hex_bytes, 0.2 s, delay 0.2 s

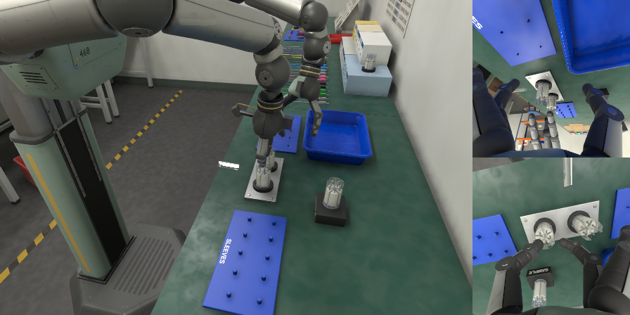R 63 461 652, -4 100 8, 34 -6 94, 25, tips 0 -22 145, 23 102 129, 0 20 147, -23 102 130. L 169 462 813, -23 93 -30, 80 0 -60, 105, tips 0 62 145, 23 -102 129, 0 -61 147, -23 -102 129. Base. Camera 568, -2 58 81, 100 3 0

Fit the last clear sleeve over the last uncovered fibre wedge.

801802793800800800CD680080080080080080080080080080080080080080080080080080028C800800800800800800800800800800800800800800800
